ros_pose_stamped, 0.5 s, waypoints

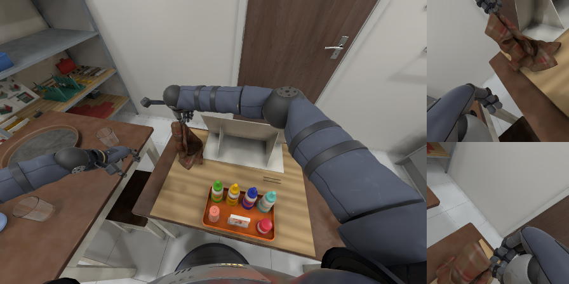R 649 88 226, -1 0 -100, 100 -1 -1, 0, tips 15 47 121, 21 58 126, 4 53 123, -12 52 122, -28 54 110. L 480 301 151, 0 0 -100, -92 39 0, 59, tips 15 -10 125, 24 -84 125, 7 -84 126, -10 -40 66, -22 -39 60. Base. Camera 127 -7 702, 63 -6 -77, -9 -100 0
right_pose: {position: {x: 0.6494, y: 0.0878, z: 0.2264}, orientation: {x: -0.710, y: -0.704, z: 0.002, w: 0.002}}
right_gripper: {position: 0.0000}
right_thumb: {thumb_x: 0.0154, thumb_y: 0.0469, thumb_z: 0.1209}
right_index: {index_x: 0.0210, index_y: 0.0583, index_z: 0.1257}
right_middle: {middle_x: 0.0039, middle_y: 0.0529, middle_z: 0.1230}
right_ring: {ring_x: -0.0123, ring_y: 0.0518, ring_z: 0.1219}
right_little: {little_x: -0.0279, little_y: 0.0540, little_z: 0.1095}
left_pose: {position: {x: 0.4802, y: 0.3008, z: 0.1507}, orientation: {x: 0.553, y: -0.833, z: -0.002, w: 0.000}}
left_gripper: {position: 0.0590}
left_thumb: {thumb_x: 0.0146, thumb_y: -0.0100, thumb_z: 0.1245}
left_index: {index_x: 0.0238, index_y: -0.0839, index_z: 0.1253}
left_middle: {middle_x: 0.0068, middle_y: -0.0841, middle_z: 0.1256}
left_ring: {ring_x: -0.0101, ring_y: -0.0400, ring_z: 0.0659}
left_little: {little_x: -0.0217, little_y: -0.0393, little_z: 0.0597}
base: {forward: 0.0000, left: 0.0000, turn_left: 0.000}

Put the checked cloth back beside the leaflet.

right_pose: {position: {x: 0.6288, y: 0.0521, z: 0.0740}, orientation: {x: -0.710, y: -0.704, z: 0.000, w: 0.001}}
right_thumb: {thumb_x: 0.0179, thumb_y: 0.0595, thumb_z: 0.1150}
right_index: {index_x: 0.0202, index_y: 0.0452, index_z: 0.1204}
right_middle: {middle_x: 0.0040, middle_y: 0.0520, middle_z: 0.1226}
left_pose: {position: {x: 0.4803, y: 0.3009, z: 0.1506}, orientation: {x: 0.553, y: -0.833, z: -0.002, w: 0.000}}
left_gripper: {position: 0.0594}
left_thumb: {thumb_x: 0.0146, thumb_y: -0.0097, thumb_z: 0.1245}
left_index: {index_x: 0.0238, index_y: -0.0841, index_z: 0.1253}
left_middle: {middle_x: 0.0068, middle_y: -0.0843, middle_z: 0.1257}
left_ring: {ring_x: -0.0102, ring_y: -0.0399, ring_z: 0.0656}
left_little: {little_x: -0.0215, little_y: -0.0394, little_z: 0.0598}
base: {forward: 0.0003, left: 0.0000, turn_left: 0.000}
